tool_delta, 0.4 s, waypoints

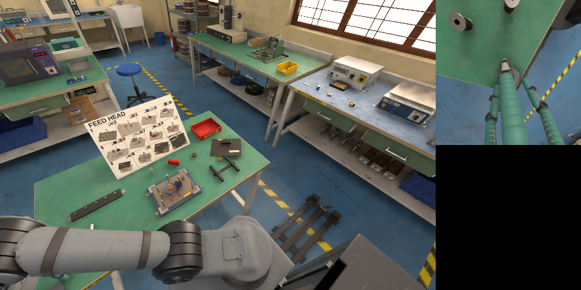R -535 743 46, 0 100 0, 98 0 19, 71. Base. Camera 762, 0 72 69, 100 0 0

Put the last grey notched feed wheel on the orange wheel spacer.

R500500502500500500473 B500500500
